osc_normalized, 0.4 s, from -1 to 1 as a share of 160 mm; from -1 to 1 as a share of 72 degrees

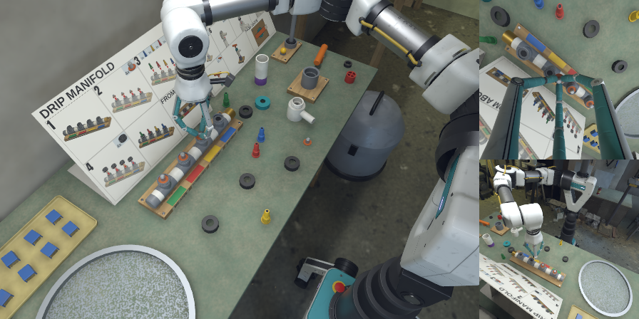R 608 -37 124, 0 0 -100, -14 99 0, 8, tips 0 -10 198, 9 5 199, -9 5 199. Base. Camera 223 403 827, 29 -49 -82, -85 -52 1

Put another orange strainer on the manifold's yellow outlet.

[0.054, -0.063, -0.111, 0.004, 0.001, -0.026, 1.00, 0.000, 0.000, 0.000, 0.000, 0.000, 0.000, 0.000, 0.000, 0.000, 0.000, 0.000, 0.000]
